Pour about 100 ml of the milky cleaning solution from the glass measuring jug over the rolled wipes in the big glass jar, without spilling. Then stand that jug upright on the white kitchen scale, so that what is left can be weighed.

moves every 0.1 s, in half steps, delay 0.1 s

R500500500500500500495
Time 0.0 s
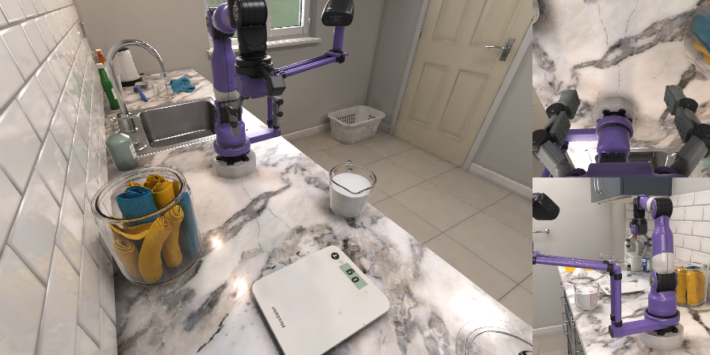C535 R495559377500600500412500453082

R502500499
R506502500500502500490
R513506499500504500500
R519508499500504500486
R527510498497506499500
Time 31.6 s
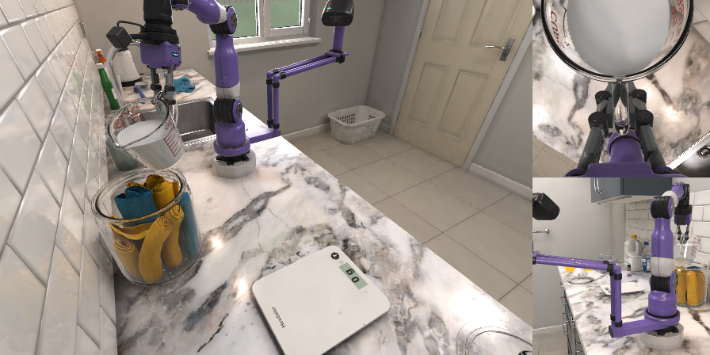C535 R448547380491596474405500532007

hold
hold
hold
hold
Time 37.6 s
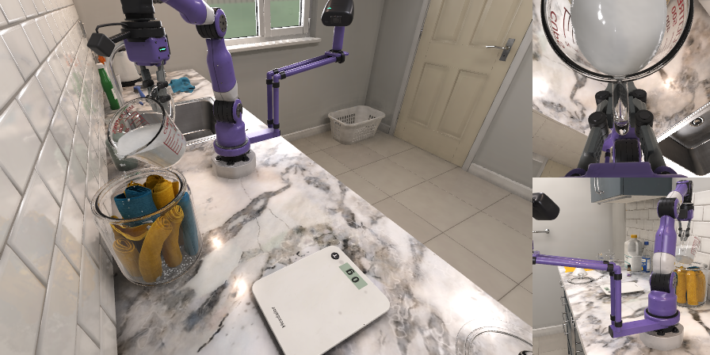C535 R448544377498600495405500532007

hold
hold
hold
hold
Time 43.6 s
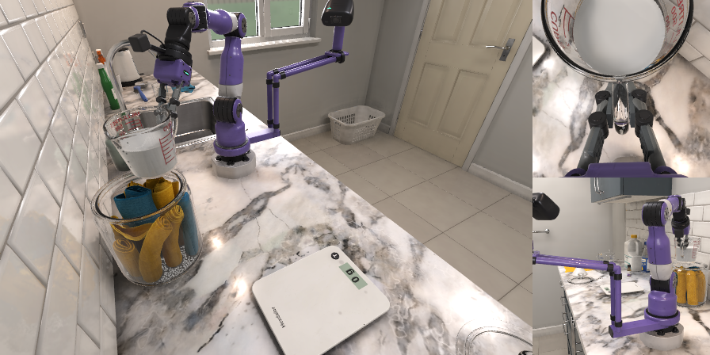C535 R448553378481582445405500532007

hold
hold
hold
hold
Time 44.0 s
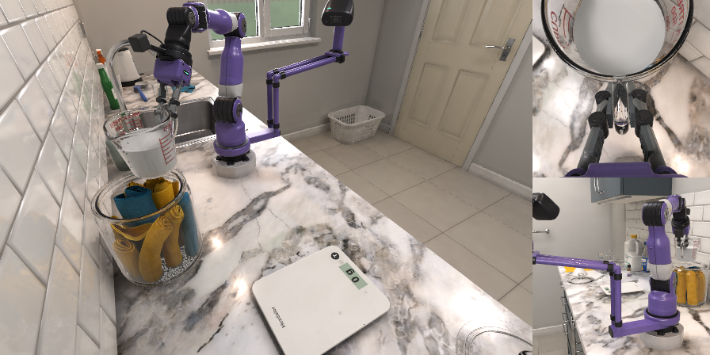C535 R448553378481582446405500532007

hold
hold
hold
hold
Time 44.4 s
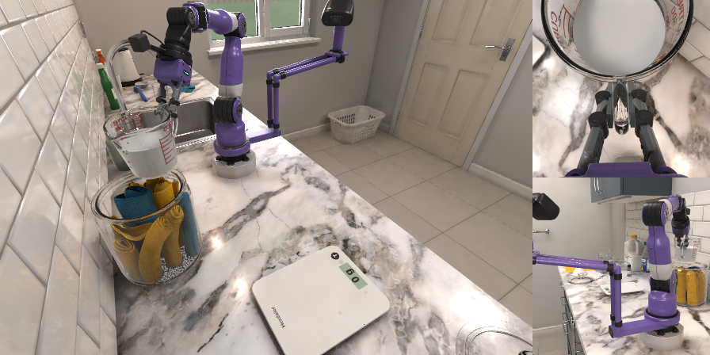C535 R448553378481582446405500532007

hold
hold
hold
hold
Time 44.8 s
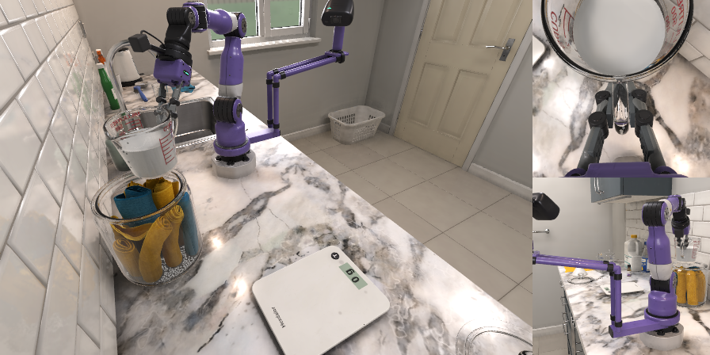C535 R448553378481582446405500532007

hold
hold
hold
hold
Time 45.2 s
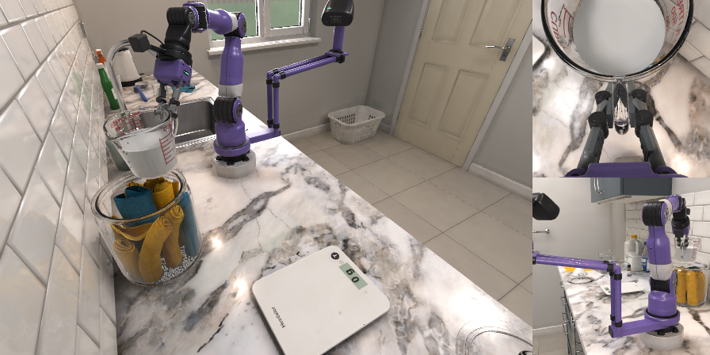C535 R448553378481582446405500532007

hold
hold
hold
hold
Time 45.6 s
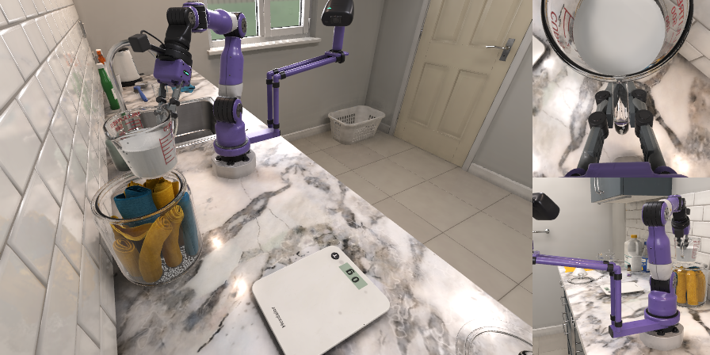C535 R448553378481582446405500532007

hold
hold
R500496500494498502500
R502496499
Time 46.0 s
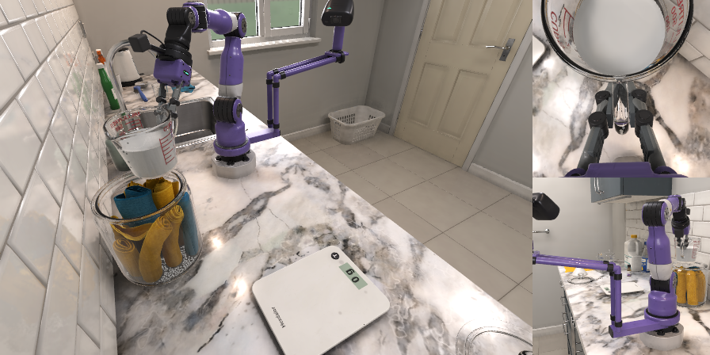C535 R448553378481582445405500532007

R504494499
R505494496496498501500
R507496495496496500500
R506496493496496500500
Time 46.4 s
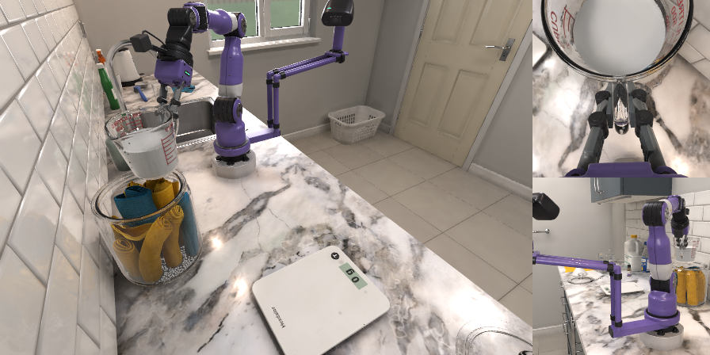C535 R449553377482581445405500531007

R507494491496496501500
R511494489496496501500
R514494486494494502500
R513494484494492502500
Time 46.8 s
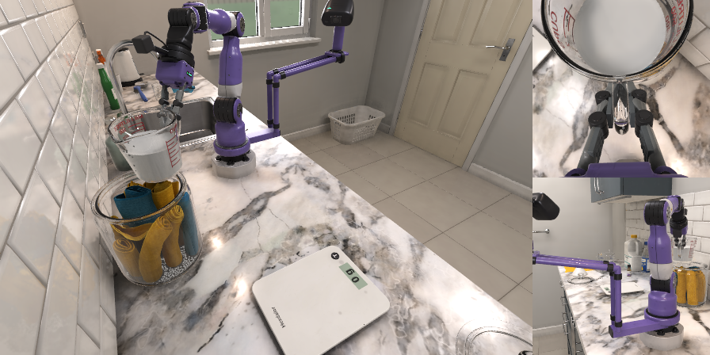C535 R451553375484581444404500527007

R516494481496492501500
R520494479496490500500
R522494478494490500500
R523494476494490502500
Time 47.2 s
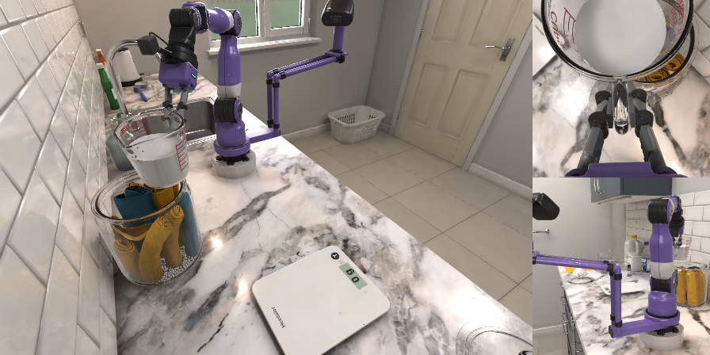C535 R455553371488581443402500520007

R526496473496488501500
R529496469496486500500
R532494468494486500500
R535494469494486500500
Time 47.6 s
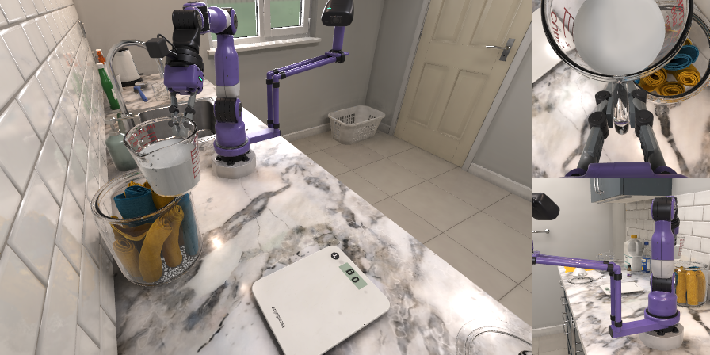C535 R461553364493581442401500511007

R538496470494486500500
R541496468494486500500
R543500468494486500500
R545502467494486500500
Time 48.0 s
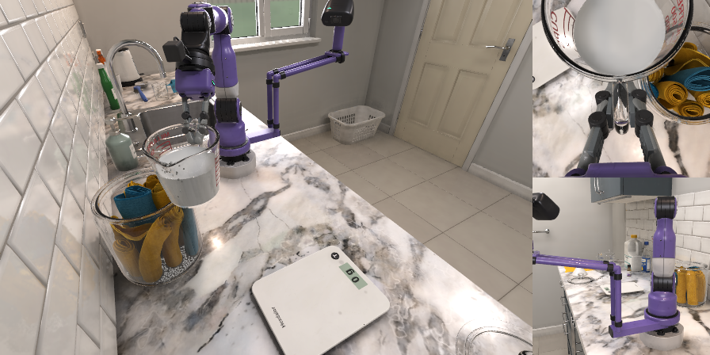C535 R469553357499580440400500501007

R548506468496484500500
R548508470496484500500
R549512472493486499500
R550516474493486499500
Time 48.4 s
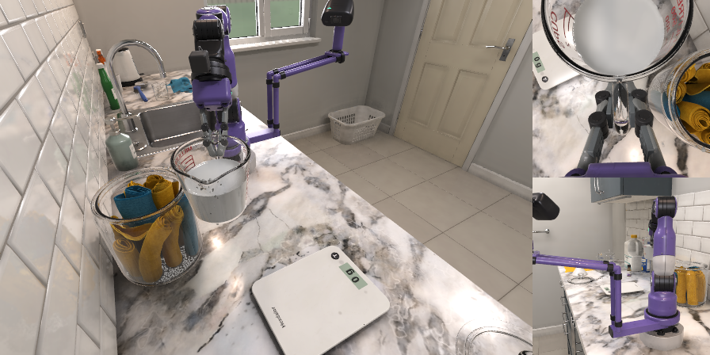C535 R480556350506580440401499489007

R551520476496486500500
R551522477496486500500
R550526480496486500500
R549528483495488498500
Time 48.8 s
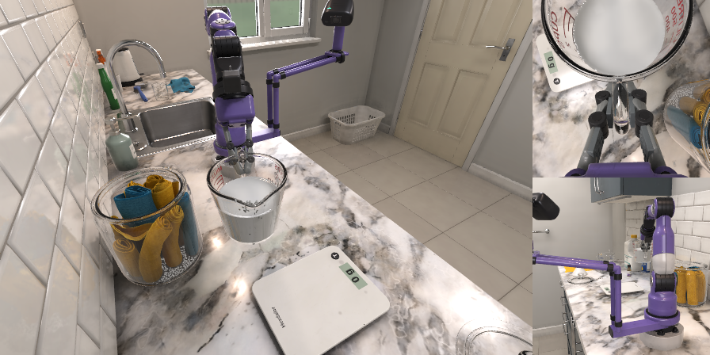C535 R491562344513579441402499478007

R547530483495488498500
R546534486496488500500
R542534487496490500500
R539536491495492498500
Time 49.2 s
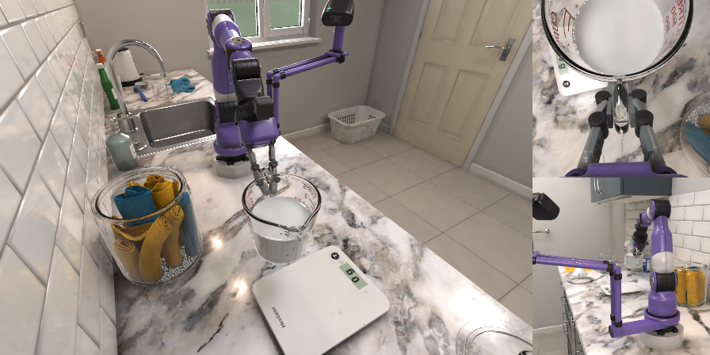C535 R502571341518579442405499470007

R536536492495492498500
R532536494496492500500
R527534493496494500500
R524534495497494497500
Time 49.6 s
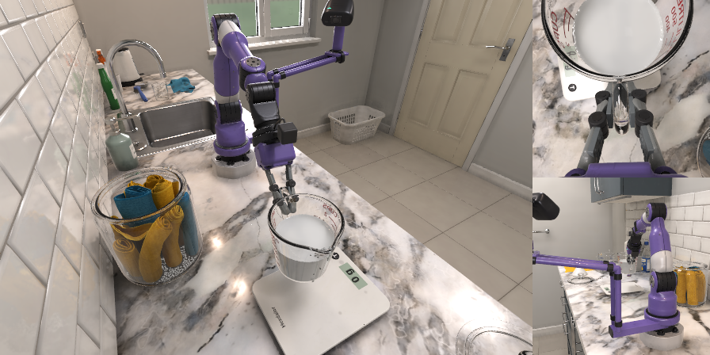C535 R509580339521579442407498464007

R519532494497496497500
R516530496
R512528497496498500500
R508526499
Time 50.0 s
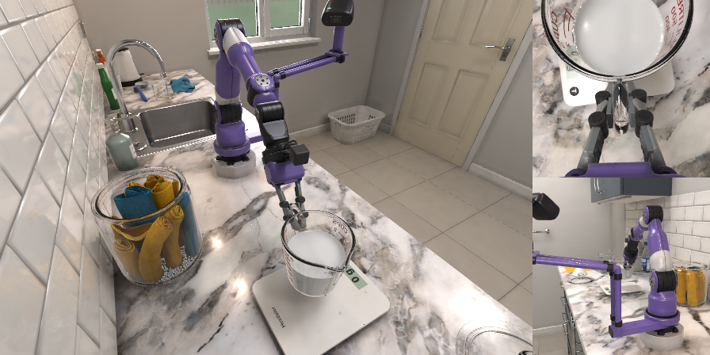C535 R514588338523579442408499462007

R504522500497498497500
R503520501
R502514499
R499512498
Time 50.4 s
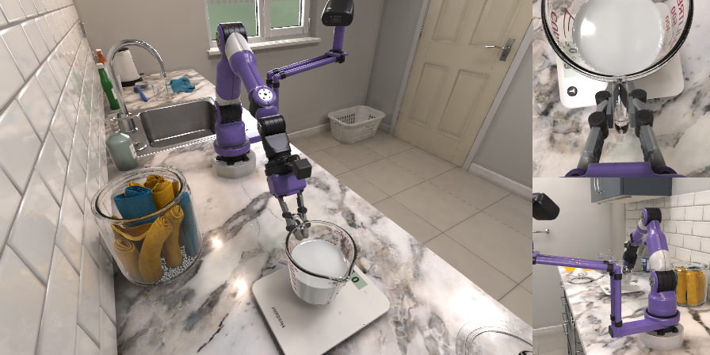C535 R515594337524579443408499460007

R500508500
R500506500
R500502500
R498500501
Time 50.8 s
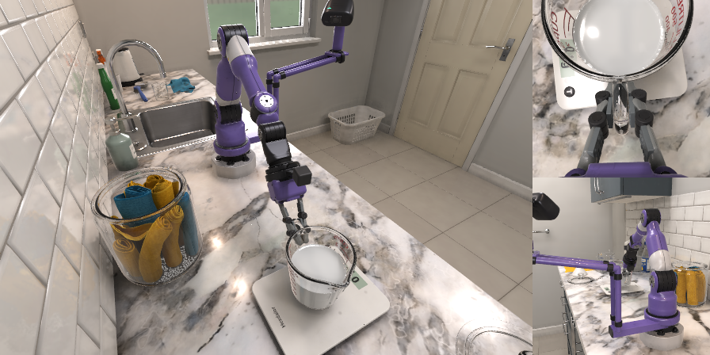C535 R515597337524579443408499460007

hold
R500496500
R502496499495500498500
hold
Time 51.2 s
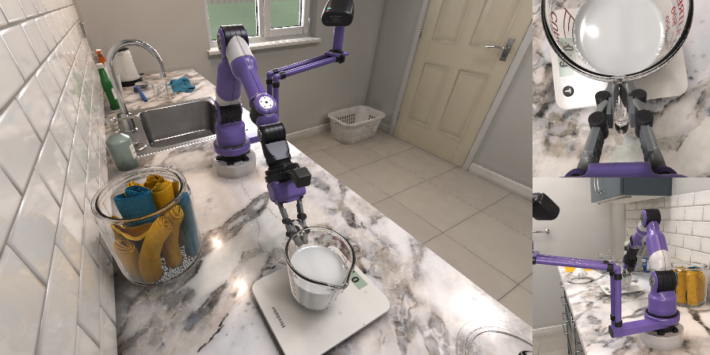C535 R515597337524579443408499461007

hold
hold
R500494500495500498500
hold
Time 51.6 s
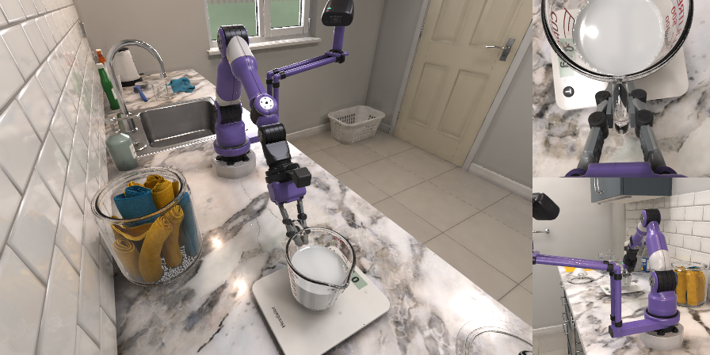C535 R515598337524578442408499460007

hold
hold
hold
hold
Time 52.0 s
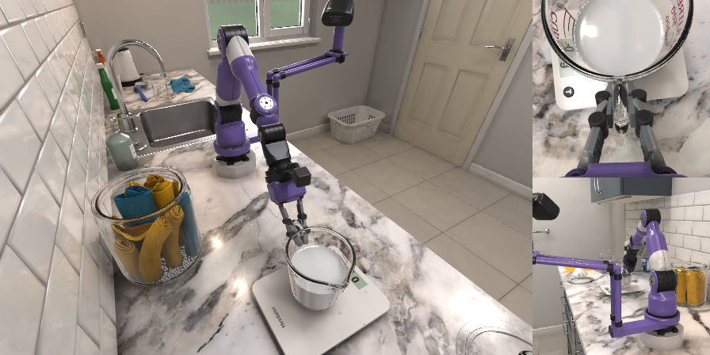C535 R515597337524578442408499460007

hold
hold
hold
hold
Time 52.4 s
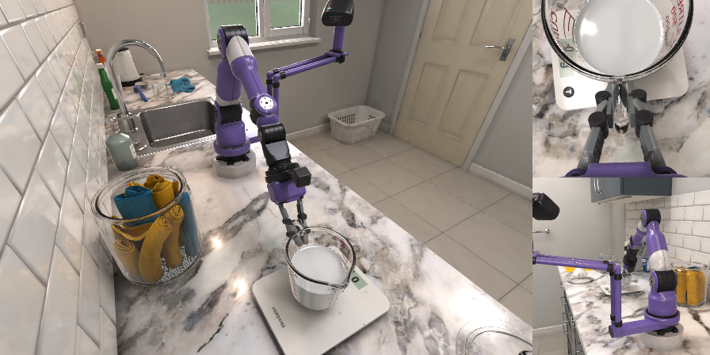C535 R515597337524578442408499460007

hold
hold
hold
hold
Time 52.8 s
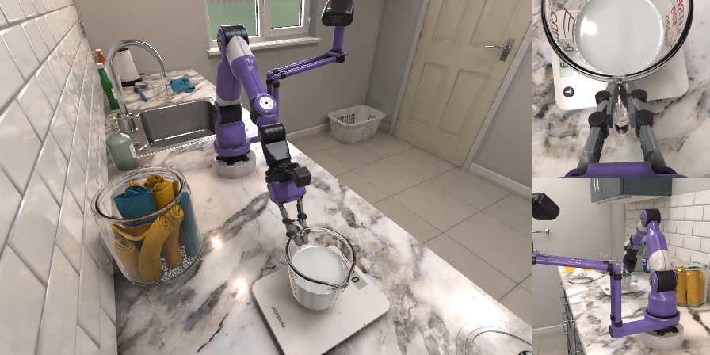C535 R515597337524578442408499460007

hold
R499494498
hold
R500494500
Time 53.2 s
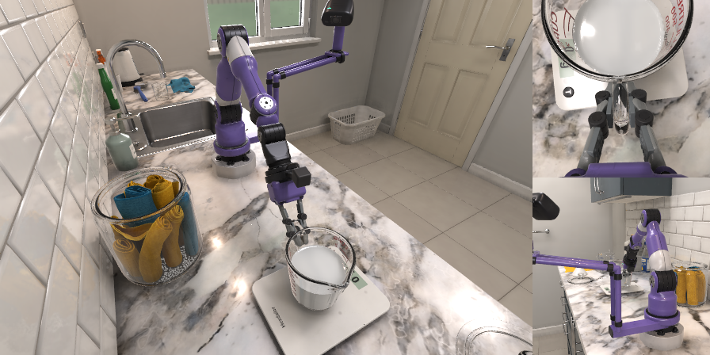C535 R515597337524578442408499460007

hold
hold
hold
R500496500
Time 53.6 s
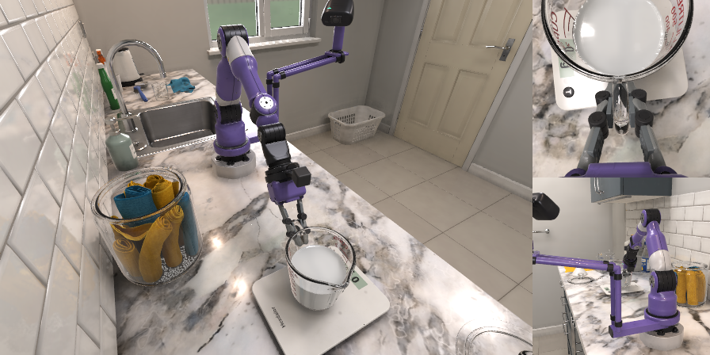C535 R515597337524578442408499460007

R500498500
R500502500
R500502500
R500502500
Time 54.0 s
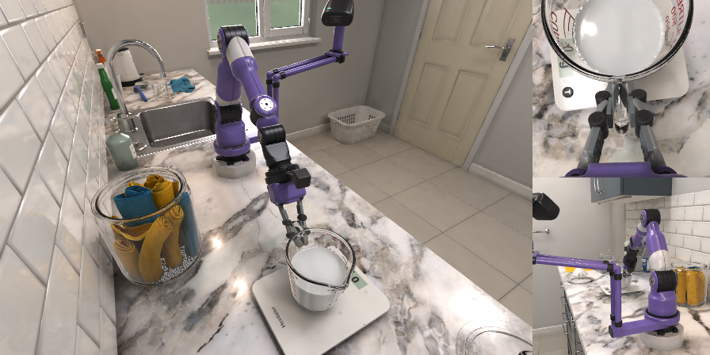C535 R515598337524578442408499460007

R500500500
R500500500
R500500500
R500500500
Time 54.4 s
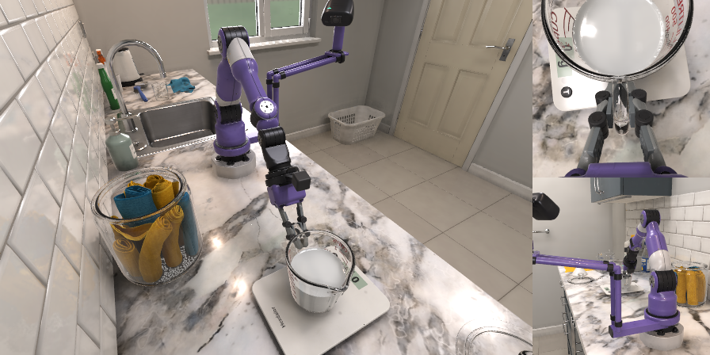C535 R515599337524578442408499460007

R500500500
hold
R498498501
hold
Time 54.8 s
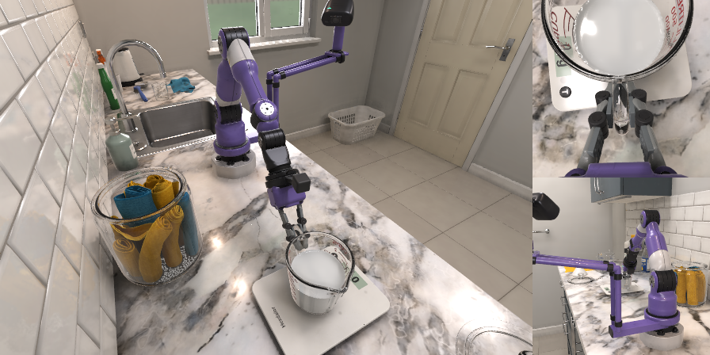C535 R515600337524578442408499460007

R500498500
hold
hold
R500496500
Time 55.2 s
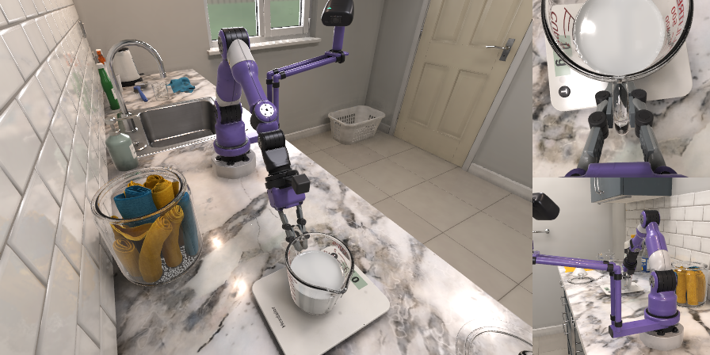C535 R515601337524578442408499460007

hold
R500498500
hold
hold
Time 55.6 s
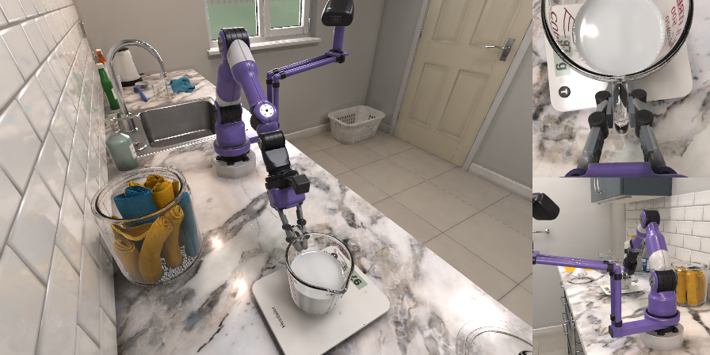C535 R515601337524578442408499460007

R500498500
R500500500
hold
R500502500
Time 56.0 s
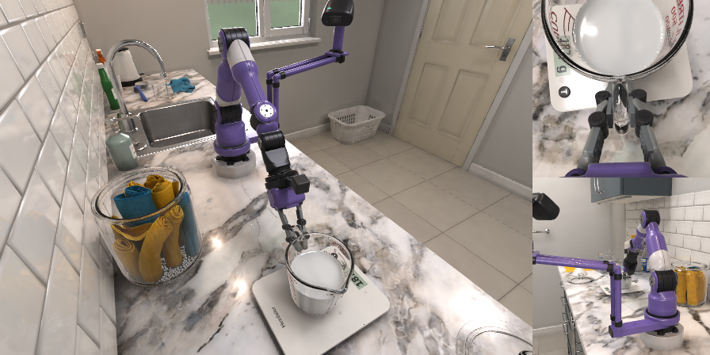C535 R515601337524578442408499460007

hold
hold
hold
hold
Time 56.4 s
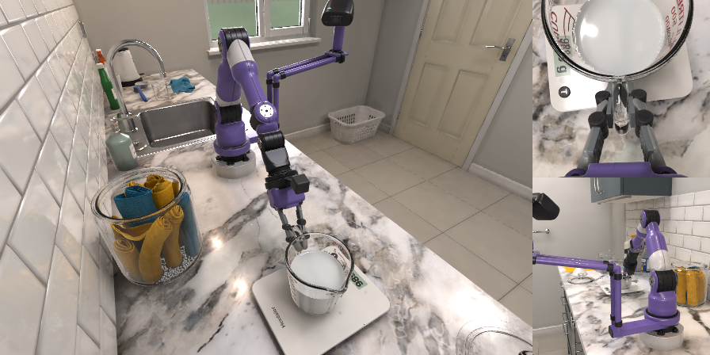C535 R515601337524577441408499460007

hold
hold
hold
hold
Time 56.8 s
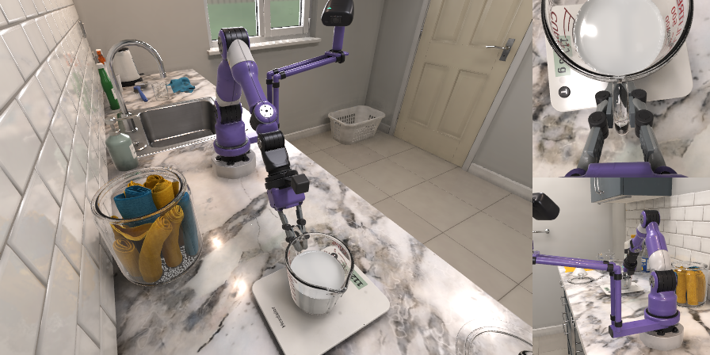C535 R515601337524577441408499460007

hold
R500496500497500499500
hold
R500496500
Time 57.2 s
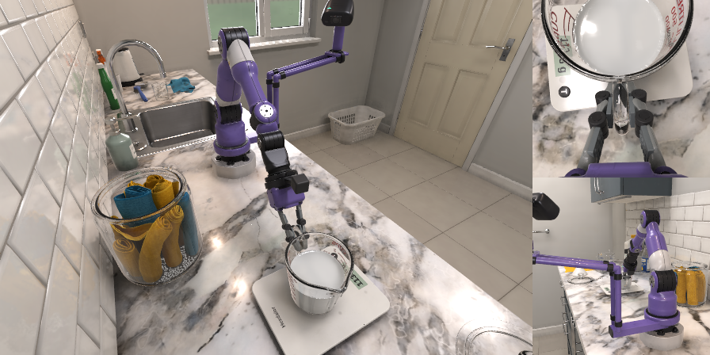C535 R515601337524577441408499460007

hold
hold
hold
hold
